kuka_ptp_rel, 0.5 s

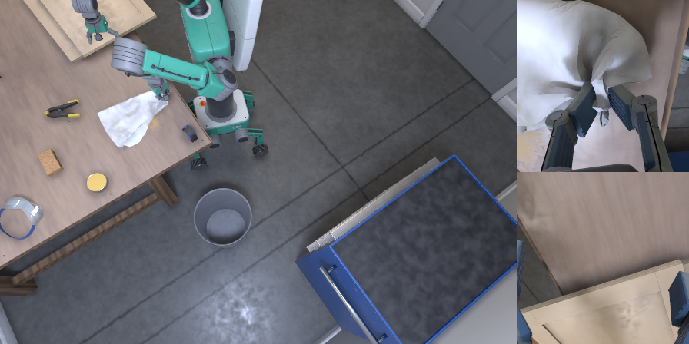R joints 101 28 93 103 -79 -96 -4, 464 -117 973, 0 0 -100, 98 -17 0, 114. L joints 134 1 37 137 -81 -25 47, 281 111 806, -2 -3 -100, -87 -50 4, 4. Torso joints 237. Base. Camera 124 1041 2225, -13 -30 -95, -97 25 5

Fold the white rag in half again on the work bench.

R: PTP_REL {A1 -0.04, A2 0.08, A3 -0.01, A4 0.06, A5 -0.04, A6 0.04, A7 -0.02}
L: PTP_REL {A1 -0.36, A2 21.04, A3 5.40, A4 -3.32, A5 18.80, A6 -13.89, A7 -26.88}
L: GRIP(0.0)
